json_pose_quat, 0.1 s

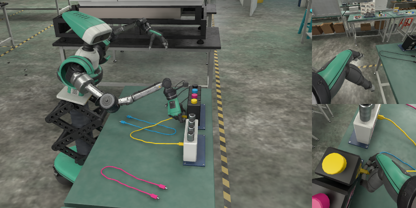R 725 -329 858, 46 38 -81, -2 -90 -44, 4, tips 15 33 106, 18 59 109, 7 45 63, -10 43 56, -22 42 51. L 492 300 1046, 12 -53 -84, -98 -21 -1, 96, tips 15 12 123, 21 -106 124, 4 -106 125, -13 -107 122, -28 -104 102. Base. Camera 806 -1813 1754, -14 87 -48, 99 15 -3
{"right": {"position": [0.725, -0.329, 0.858], "rotation": [0.215, -0.948, 0.064, -0.226], "gripper": 0.004, "thumb": [0.015, 0.033, 0.106], "index": [0.018, 0.059, 0.109], "middle": [0.007, 0.045, 0.063], "ring": [-0.010, 0.043, 0.056], "little": [-0.022, 0.042, 0.051]}, "left": {"position": [0.492, 0.300, 1.046], "rotation": [0.175, 0.745, -0.604, 0.223], "gripper": 0.096, "thumb": [0.015, 0.012, 0.123], "index": [0.021, -0.106, 0.124], "middle": [0.004, -0.106, 0.125], "ring": [-0.013, -0.107, 0.122], "little": [-0.028, -0.104, 0.102]}, "base": [0.000, 0.000, 0.000]}

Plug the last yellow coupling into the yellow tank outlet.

{"right": {"position": [0.726, -0.329, 0.858], "rotation": [0.216, -0.948, 0.063, -0.224], "gripper": 0.007, "thumb": [0.016, 0.030, 0.107], "index": [0.018, 0.060, 0.108], "middle": [0.007, 0.045, 0.062], "ring": [-0.010, 0.044, 0.055]}, "left": {"position": [0.493, 0.300, 1.046]}}
